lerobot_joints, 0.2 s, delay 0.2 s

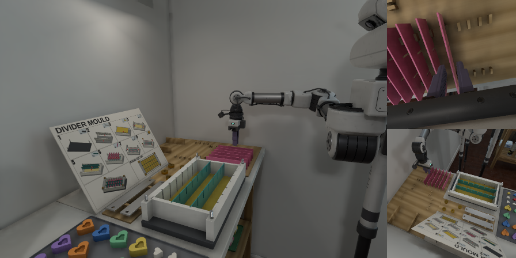R joints 88 102 -86 102 -77 91 15, 645 -291 74, 0 1 -100, 0 -100 -1, 20. Torso joints 578. Base. Camera 401 711 397, 42 -88 -24, -91 -42 -3
{"j1.pos": 88.0, "j2.pos": 102.0, "j3.pos": -85.8, "j4.pos": 102.0, "j5.pos": -77.1, "j6.pos": 91.4, "j7.pos": 14.6, "grip.pos": 19, "t1.pos": 578.2, "forward.pos": 0.0, "left.pos": 0.0, "turn_left.pos": 0.0}

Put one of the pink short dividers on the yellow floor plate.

{"j1.pos": 87.8, "j2.pos": 100.1, "j3.pos": -88.6, "j4.pos": 103.7, "j5.pos": -80.0, "j6.pos": 88.9, "j7.pos": 15.9, "grip.pos": 17, "t1.pos": 578.2, "forward.pos": 0.0, "left.pos": 0.0, "turn_left.pos": 0.0}
